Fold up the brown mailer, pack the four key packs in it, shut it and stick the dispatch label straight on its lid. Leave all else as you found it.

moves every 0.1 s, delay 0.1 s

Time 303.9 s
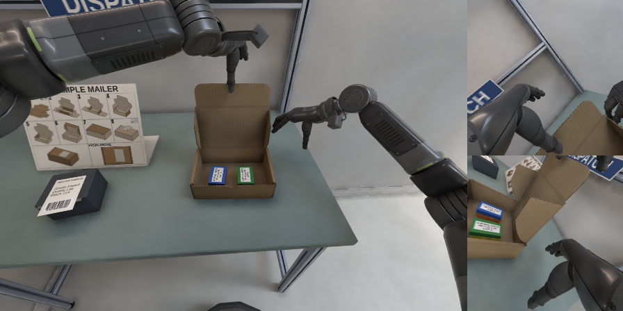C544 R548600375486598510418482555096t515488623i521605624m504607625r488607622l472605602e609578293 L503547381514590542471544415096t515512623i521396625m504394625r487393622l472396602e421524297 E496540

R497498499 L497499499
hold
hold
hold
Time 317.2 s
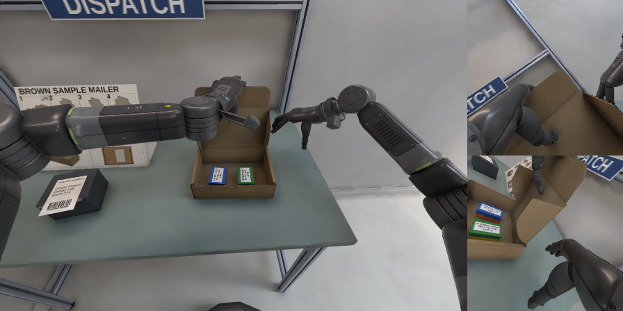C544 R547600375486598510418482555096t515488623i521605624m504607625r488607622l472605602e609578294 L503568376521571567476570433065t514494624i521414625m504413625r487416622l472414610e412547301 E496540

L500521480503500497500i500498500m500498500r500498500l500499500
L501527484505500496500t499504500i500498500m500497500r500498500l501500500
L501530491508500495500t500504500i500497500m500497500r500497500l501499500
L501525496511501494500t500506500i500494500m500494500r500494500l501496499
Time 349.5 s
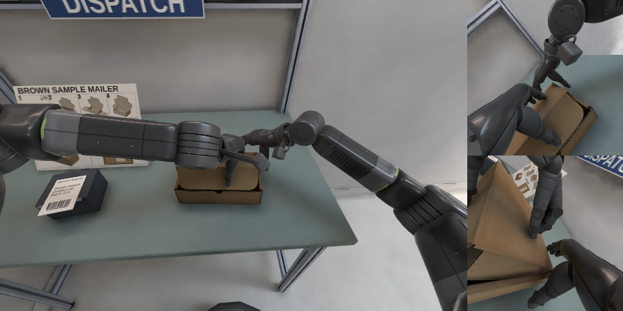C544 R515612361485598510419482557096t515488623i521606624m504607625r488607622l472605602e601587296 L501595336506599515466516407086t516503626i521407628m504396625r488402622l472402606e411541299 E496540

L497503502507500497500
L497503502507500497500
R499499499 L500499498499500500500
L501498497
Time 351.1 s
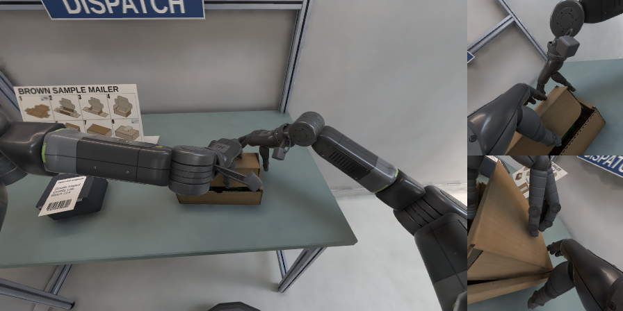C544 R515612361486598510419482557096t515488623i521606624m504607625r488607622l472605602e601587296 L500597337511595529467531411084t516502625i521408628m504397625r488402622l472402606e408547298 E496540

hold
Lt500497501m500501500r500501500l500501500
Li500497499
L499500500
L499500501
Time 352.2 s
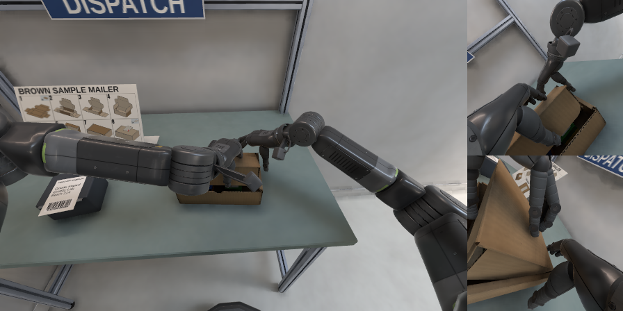C544 R515612361486598510419482557096t515488623i521606624m504607625r488607622l472605602e601587296 L500597337511595529467531411083t516501625i520408628m504398625r488403622l472403606e408547298 E496540

L499502500498500501500
L499503499495500502500
L499503498493500503500i500497498
L499504496493500503500i501498499
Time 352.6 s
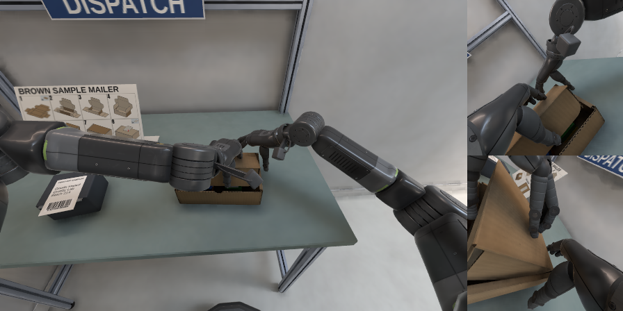C544 R515612361486598510419482557096t515488623i521606624m504607625r488607622l472605602e601587296 L500598337509596525467527409084t516501625i520407628m504398625r488403622l472403606e408546299 E496540

L499504494493501503500t499498500i501499499
L500505490492501503500i500499499
L501505487492500503500i500500499
L501505484493500503500t499497501i500500499
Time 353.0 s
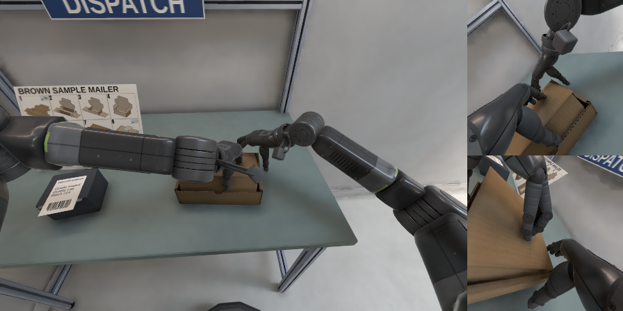C544 R515612361486598510419482557096t515488623i521606624m504607625r488607622l472605602e601587296 L500600334506599515466516407084t516500625i520405627m504398625r488403622l472403606e409545299 E496540

L502505482493500503500t500498501i501501499m500501500r500497500l500497499e505494502
L502506481494500502500t500497500i501501499
L502508481496501502500t500495500i501502499m500502500
R505497501 L502510484t500495500i500502499
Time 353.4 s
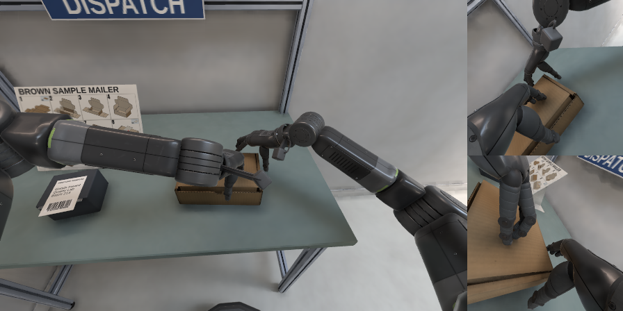C544 R515612361486598511419482556096t515488623i521606624m504607625r488607622l472605602e601587296 L501603326502600506465506406078t515496626i521406627m504399625r488400622l472400605e412544300 E496540

R511492503 L501510488t500510499i501493498
R519487506 L500507492499500500500i500493498m500501500
R524485507 Lt500509498i501493498m500503500
R528483509 L500500497m501506501
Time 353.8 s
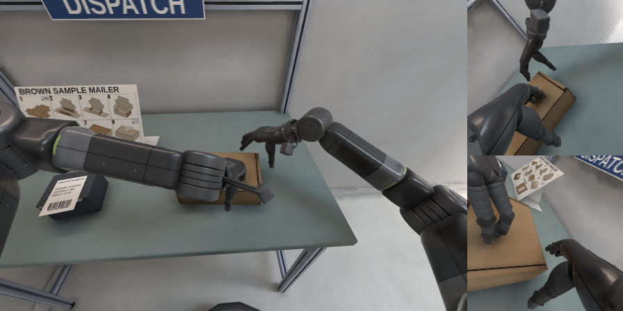C544 R521609364486598511419482556096t515488623i521606624m504607625r488607622l472605602e603586295 L501605323502600506465507406091t515505625i521401625m503395624r488400622l472400605e413545301 E496540

R532481511 L500493498i500499500m501508502
R532481510 L500482499i500501501m501508502
R529482509t500501500i500496501m500499500r500499500l500499501 L499472500t500498500i500504500
R518483505498502498500t500506501i500490501m500493500r500493500l500495503 L492474499502499500500t500493500i500509500m500505499r500506500l500504502e493483494
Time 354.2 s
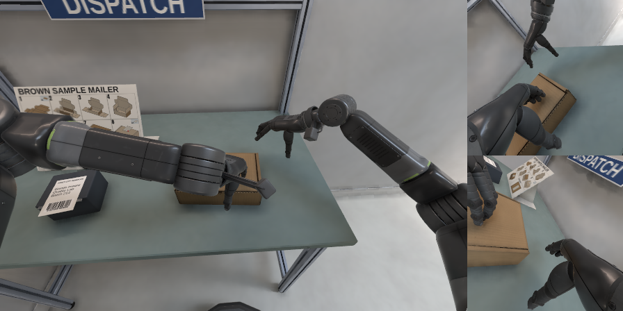C544 R534602368485598511419482556096t515488623i521606624m504607625r488607622l472605602e608581293 L501601323502600505465505406089t515506624i521399625m504403626r488400622l472400605e412543300 E496540

R507480502496505496500t500511501i500486501m500488500r500488500l500491505 L481484500505497499500t500488500i500512500m500509499r500511500l500508504e483490491
R500478497495507494500t500515501i500488500m500488500r500489500l500492504 L469491501509496498500t500488500i500513500m500511500r500511500l500509504e473499487
R499474494495508492500t500513500i500489500m500488500r500488500l500491504 L461491502511496498500t500488500i500513500m500512500r500511500l500510503e465501480
R501476492495508492500t500512500i500488500m500488500r500488500l500490503 L458490502512496498500t499488500i500512500m500512500r500511500l500510501e464504477
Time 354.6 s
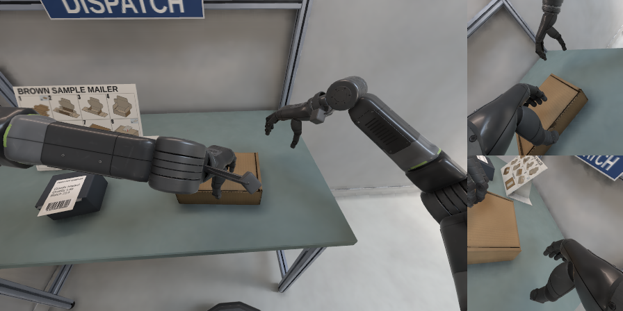C544 R538593368492600506423490563074t515502625i521589625m504594625r488594622l472596607e607576295 L492594323503599514469515406063t516493624i521415625m504414625r488412622l472409609e406539296 E496540

R503481491495507494500t500513500i500488500m500488500r500488500l500490502 L459491502513495498500t499490500i500505500m500507500r500512500l500512500e464505475
R503488493496505496500t500512500i500488500m500488500r500488500l500489500 L465492501511496499500t500497500i500505500m500505500r500505500
Rt500510500i500488500m500488500r499488500l500489500 L472493501509497499500t500498500m500503500r500504500
R500498499t500509500i500494500m500488500r499488500l500489500 L483495501505498499500t500498500i500502500m500501500
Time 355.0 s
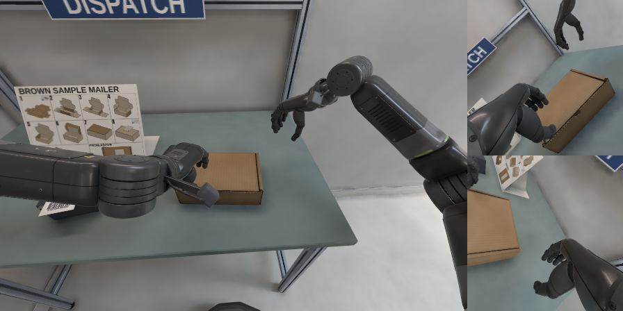C544 R540587366500600500429500570044t515517624i521574626m504578625r488578622l472581609e607570298 L477590325504595531475531408044t515483624i521424625m504424625r488423622l472422609e391541286 E496540

Rt500508500i500495500m500495500r500495500l500495500 L492498500502499500500t500501500m500501500r500501500
Rt500503500i500498500m500495500r500496500l500495500 Lt500498500i500502500m500501500
Rm500499500 Lt501491498i500505499m500503499
Rt500504499i500497499m500497499r500498500l500497500 Lt500499500i500499500m499500500
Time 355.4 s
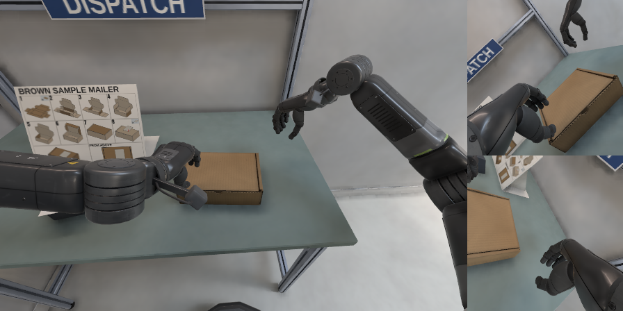C544 R540587366500600500429500570028t515524624i521567626m504568625r487569622l472571609e606570298 L473590326504594534476534409037t515479624i521428625m504426625r488425622l472423609e387542282 E496540

Rt500500499i500499500m500499500 Li500498500m500499500
Rt500504499i500498499m500499500 Lt500504501
Rt501507499i500497499m500498500 L501499499t500501500
Rt501509498i500496499m500498499
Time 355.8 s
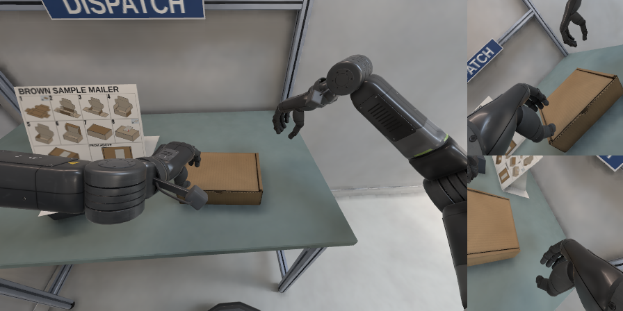C544 R540587366500600500429500570024t515527623i521565625m504567625r487568622l473570609e606570298 L473590326504594534476534409040t515481624i521426625m504425625r488425622l472423609e387542282 E496540

Rt500497501i500503501m500501500
hold
hold
B499500502
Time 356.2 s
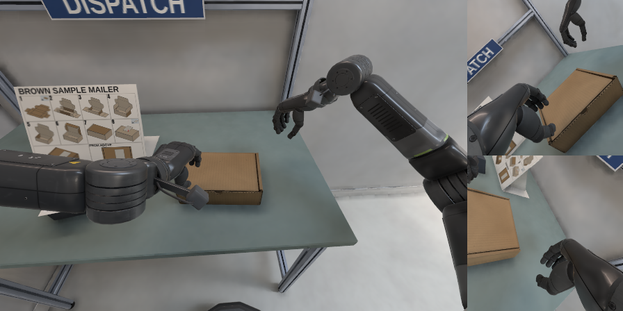C544 R540587366500600500429500570025t515527624i521567625m504567625r487568622l473570609e606570298 L474590326504594534476534409040t515481624i521426625m504425625r488425622l472423609e387542282 E496540

B494499514
B487497532
B481496548
R500497495501500500500 B478495554
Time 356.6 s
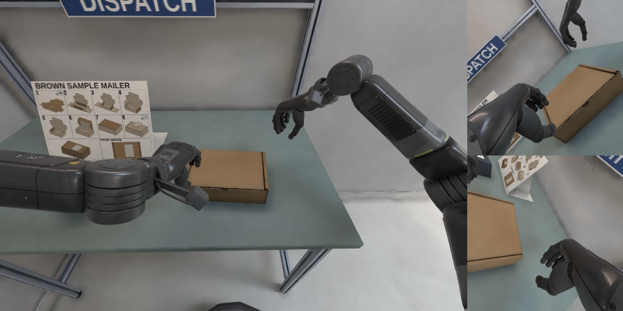C544 R540587365500600500429500570026t515526624i521567625m504568625r487568622l473570609e607570297 L474590325504594534476534409040t515480624i521426625m504425625r488425622l472423609e387542281 E496540

B478495552
B482496543
B490498525
L500501503
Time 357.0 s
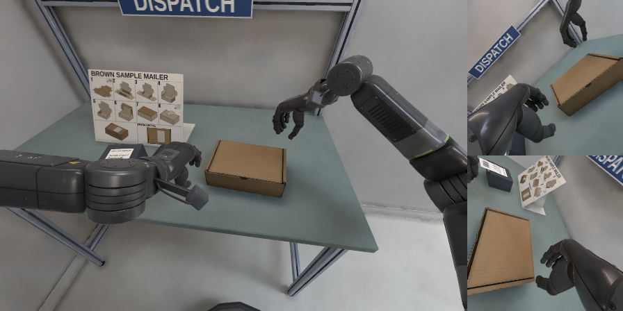C544 R540587366500600500429500570026t515526624i521567625m504568625r487568622l473570609e607570299 L474589326504594534476534409040t515481624i521426625m504425625r488425622l472423609e388542285 E496540

hold
hold
hold
hold
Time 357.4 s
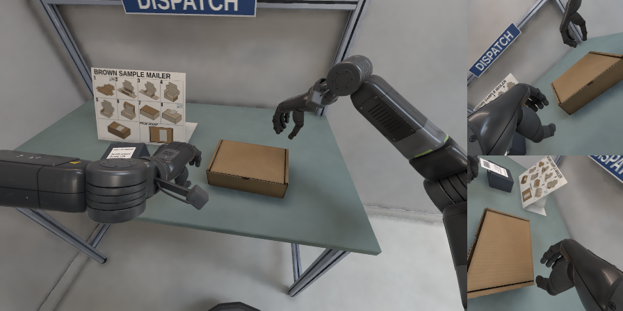C544 R540587365500600500429500570026t515526624i521567625m504568625r487568622l473570609e607570297 L474590326504594534476534409040t515481624i521426625m504425625r488425622l472423609e387542281 E496540

hold
hold
hold
R499499500
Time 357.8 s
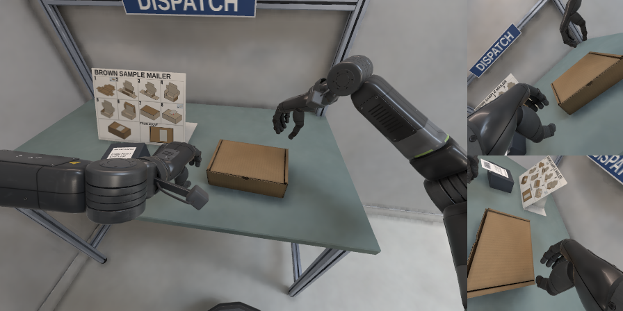C544 R540587366500600500429500570026t515526624i521567625m504568625r487568622l473570609e607570298 L474590326504594534476534409040t515481624i521426625m504425625r488425622l472423609e387542282 E496540

hold
L498499500t500498500i500502500m500502500r500503500l500503500
R500499498 L491501506502498500500t500495500i500504500m500505500r500506500l500505500
L483503514504496499500l500505500
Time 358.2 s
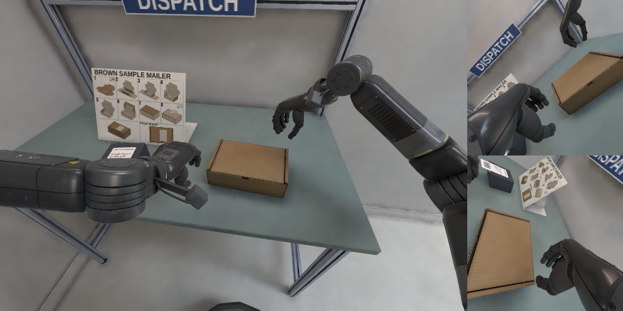C544 R540587366500600500429500570026t515526624i521567625m504568625r487568622l473570609e606570298 L472590327503594535477535409036t515479624i521428625m504427625r488428622l472425609e386543281 E496540

L475505522507495499500i500501500m500501500
L468506527508494499500t501490498i500505499m500502499
L462508530509492499500t500499500i500500501m500501500e481514480
L459508529510492499500t500494499i500503500m500503500e482515478
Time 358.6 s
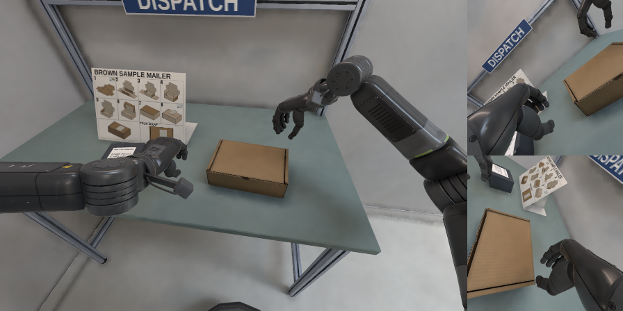C544 R540587365500600500429500570026t515526624i521567625m504568625r487568622l473570609e607570298 L462592337502590543485543411025t516471623i521432625m504430625r488431622l472428609e381548276 E496540

L455506517514493498500t499505501i500499501m500500501e479518469
L452505501517494498500
L449505488518495498500i500499500
L449503482519496497500
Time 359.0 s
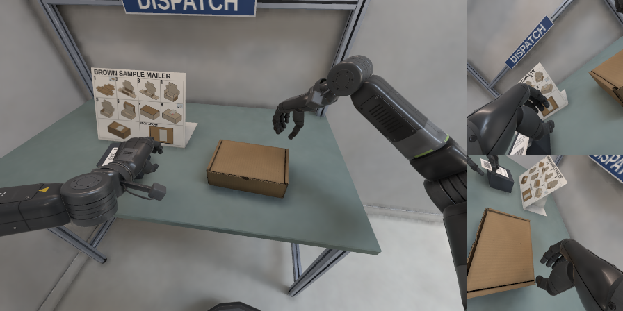C544 R540587365500600500429500570026t515526624i521567625m504568625r487568622l473570609e607570298 L442595342498579561494561421029t515475624i521431626m504431625r488431622l472428609e372555263 E496540

L448503480519496497500
L450503479519496498500
L453507481518496499500
L461512484516496499500
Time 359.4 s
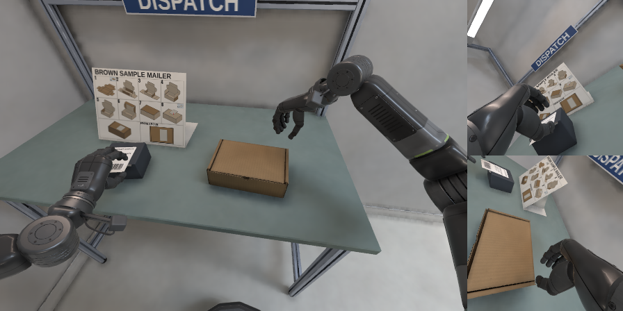C544 R540587366500600500429500570026t515526624i521567625m504568625r487568622l473570609e607570298 L418597334496558582501582442030t515476624i521431625m504431625r488431622l472428609e364561233 E496540

L475517490510498499500
L490520496
L498513499501500500500
L500504500
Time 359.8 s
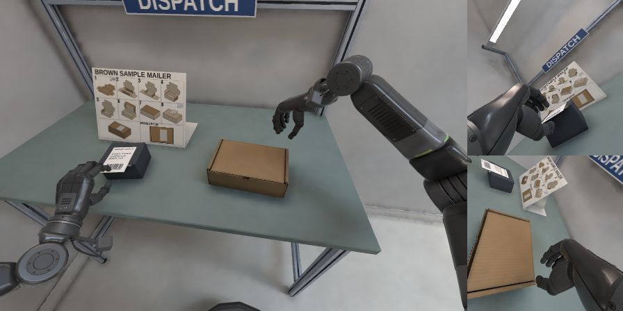C544 R540587366500600500429500570026t515526624i521567625m504568625r487568622l473570609e607570298 L411603332495550586503586450030t515476624i521431625m504431625r488431622l472428609e364562231 E496540

hold
L501499499
L500499500
L497500506
L493501513
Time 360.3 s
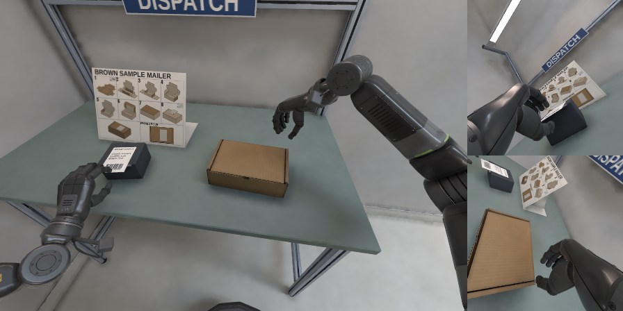C544 R540587366500600500429500570026t515526624i521567625m504568625r487568622l473570609e607570298 L410604333495550586503587450030t515476624i521431625m504431625r488431622l472428609e364563232 E496540

L494503515e500499510
L498503514
L500502514
L500501513
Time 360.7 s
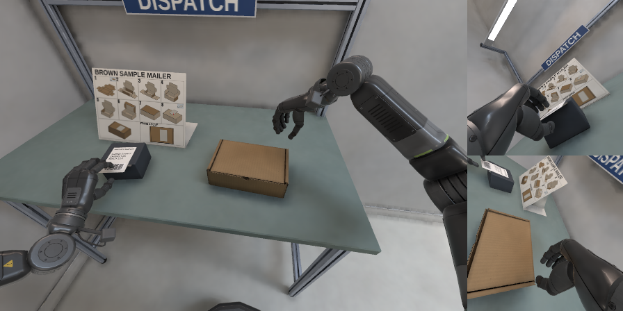C544 R540587366500600500429500570026t515526624i521567625m504568625r487568622l473570609e607570298 L409606339495550586503587450030t515476624i521431625m504431625r488431622l472428609e364563237 E496540

L500499509
L501498505
hold
L500499500
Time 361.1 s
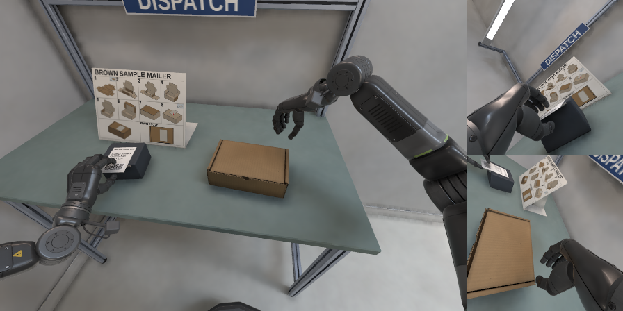C544 R540587366500600500429500570026t515526624i521567625m504568625r487568622l473570609e607570298 L409606342495550586503587450030t515476624i521431625m504431625r488431622l472428609e365564239 E496540

hold
Lt500495500i500505500m500505500r500506500l500505500
hold
Lt500495500i500505500m500506500r500506500l500505500
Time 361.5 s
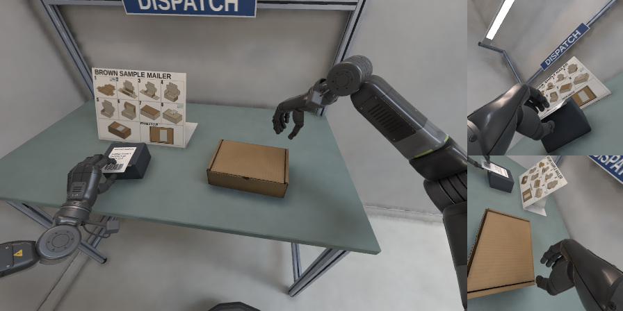C544 R540587366500600500429500570026t515526624i521567625m504568625r487568622l473570609e607570298 L408606342495550586503587450023t515472624i521434625m504434626r488435622l472432609e365564239 E496540

Lt500496500i500505500m500506500r500506500l500505500
Lt500496500i500505500m500506500r500506500l501505500
Lt500496500i500505500m500506500r500506500l501505500
Lt500496500i500505500m500506500r500506500l500505500
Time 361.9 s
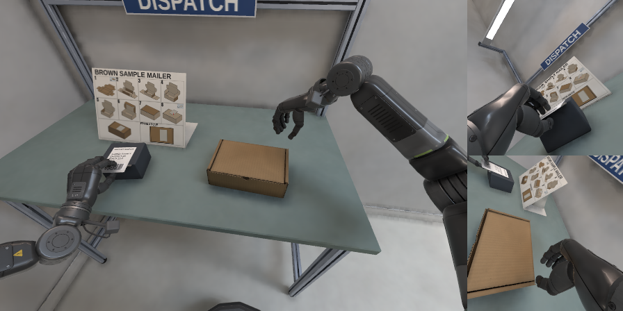C544 R540587366500600500429500570026t515526624i521567625m504568625r487568622l473570609e607570298 L408606342495550586503587450013t515468624i521440626m504441626r488441622l472437609e365564239 E496540

Lt500496500i500505500m500506500r500506500l500505500
Lt500495500i500506500m500506500r500505499l500505500
Lt500495500i500506500m500501499l500505500
Lt500495500l500504500
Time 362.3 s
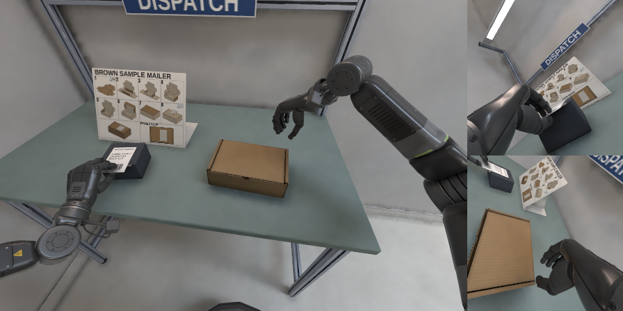C544 R540587366500600500429500570026t515526624i521567625m504568625r487568622l473570609e607570298 L408606342495550587503587450003t515464625i521446626m504446627r488448622l472444609e365564239 E496540

Lt500496498i500503498m500504498r500504500l500505500
Lt501490496i499507497m500506498r500501500l500505500
Lt502484494i499510496m500507498r500503499
Lt502482493i499510496r501503499
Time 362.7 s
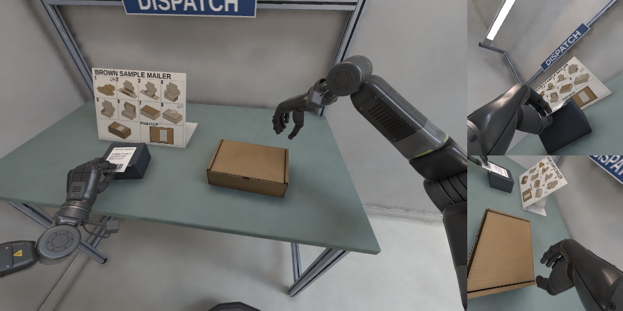C544 R540587366500600500429500570026t515526624i521567625m504568625r487568622l473570609e607570298 L408605342495550587503587451000t515462624i521447626m504447625r487449622l472450609e365564239 E496540

Lt502484494r501503499
Lm501507497r501504498
hold
L501500501
L501498502r500503499
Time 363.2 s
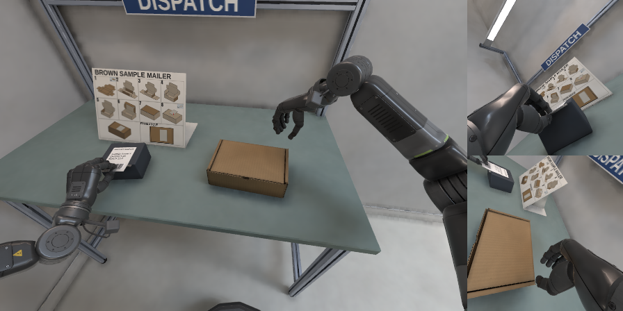C544 R540587366500600500429500570026t515526624i521567625m504568625r487568622l473570609e607570298 L408605342495549587503587451000t515461624i521448625m504447626r488450622l472451609e365564239 E496540

L501495505
L500490508
L500484511m500504498r501503499
L500478513
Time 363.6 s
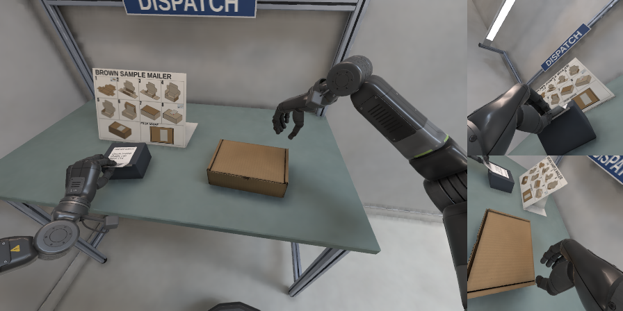C544 R540587366500600500429500570026t515526624i521567625m504568625r487568622l473570609e607570299 L408602344495550587503587450000t515460623i521449625m504449625r487450622l472451609e365563239 E496540

L500468513t502487495r501505498
L500459512i499509496r500501499
L501453509
L501451504
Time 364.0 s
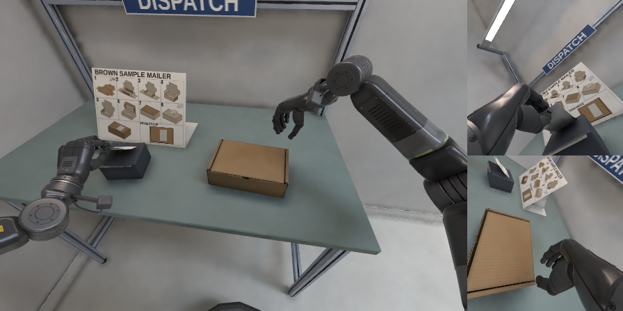C544 R540587366500600500429500570026t515526624i521567625m504568625r487568622l473570609e607570298 L408588349495550586503586450000t515458623i521448625m504448626r488453620l472451609e364561237 E496540

L501461500
L501480498
hold
hold
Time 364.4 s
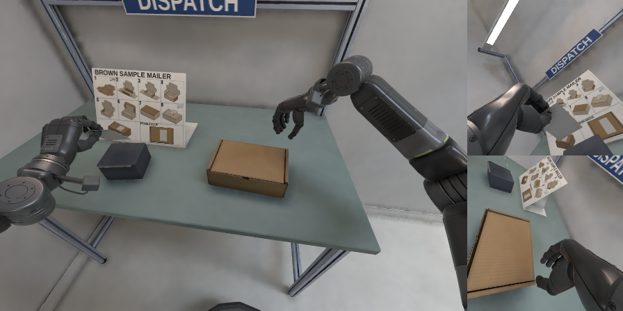C544 R540587366500600500429500570026t515526624i521567625m504568625r487568622l473570609e607570298 L408576350495550586503586450000t515458623i521448625m504448626r488452620l472451609e364558234 E496540

Lt501489496i499510496m501505497
hold
hold
L501499499
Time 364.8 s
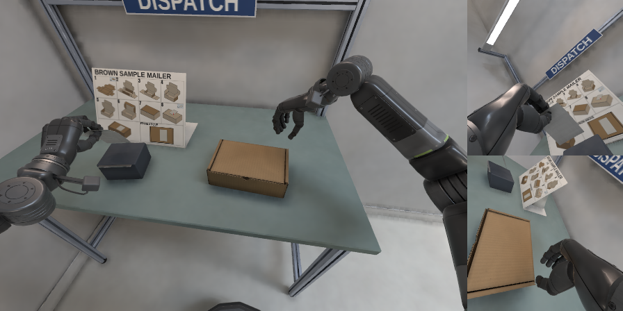C544 R540587366500600500429500570026t515526624i521567625m504568625r487568622l473570609e607570298 L408576350495550586503587450000t515459623i521448625m505448625r488452620l472451609e364558234 E496540

hold
hold
L512499499500501500500
L524499499500502500500e502497516
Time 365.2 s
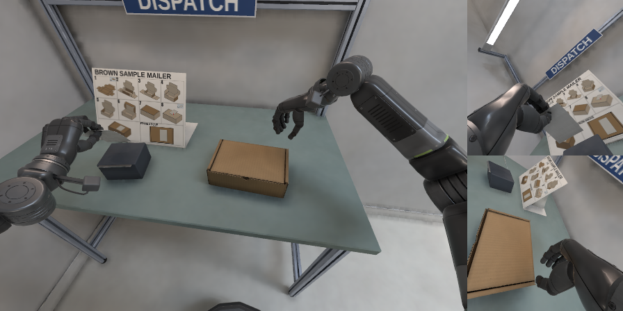C544 R540587366500600500429500570026t515526624i521567625m504568625r487568622l473570609e607570298 L408576350495550586503587450000t515459623i521448625m505448625r488452620l472451609e364558234 E496540

L535499500500503500500
L542499500500503500500
L549500499500503500500
L552499499500504501500
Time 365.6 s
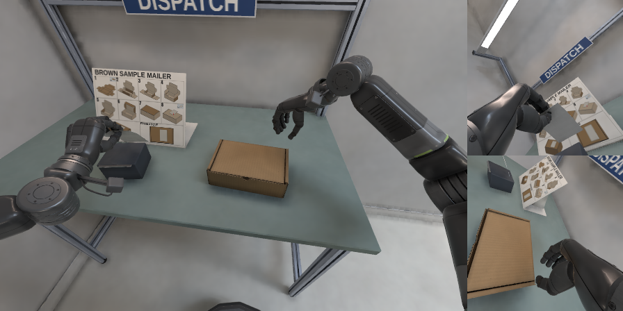C544 R540587366500600500429500570026t515526624i521567625m504568625r487568622l473570609e607570298 L424576350499550586501586450000t515459623i521448625m505448625r488452620l472451609e365558244 E496540

L553500500500504500500e516500545
L553500500500504500500e522500548
L553499499500503500500e524502547
L554499498500504500500e529505546
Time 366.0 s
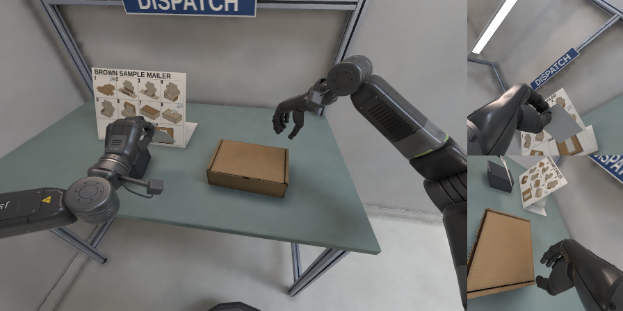C544 R540587366500600500429500570026t515526624i521567625m504568625r487568622l473570609e607570298 L446576350503550586498586450000t515459623i521448625m505448625r488452620l472451609e372558262 E496540

L554499499500504500500e532504545
L553500499500504500500e536504543
L553500499500504500500e539505540
L552500499501504500500e541505536
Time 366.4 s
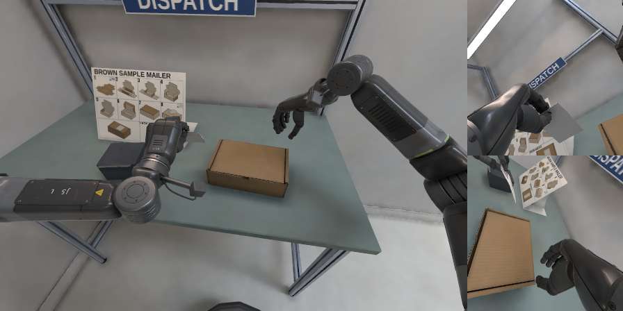C544 R540587365500600500429500570026t515526624i521567625m504568625r487568622l473570609e607570298 L472577350509550586495586450000t515459623i521448625m505448625r488452620l472451609e389560285 E496540

L552499499501504500500e543505533
L553499499500504500500e545505530
L552500499500504500500e547504526
L552499499500504500500e546505522
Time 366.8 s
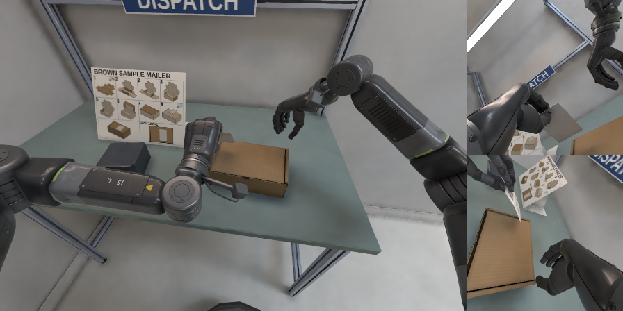C544 R540587365500600500429500570026t515526624i521567625m504568625r487568622l473570609e607570298 L495577351514550586492587451000t515459623i521448625m505448625r488452620l472451609e408562298 E496540

L548500499500503500500e543506517
L542500499500503500500e538504513
L534499499500503500500e531502509
L525499499e523502506
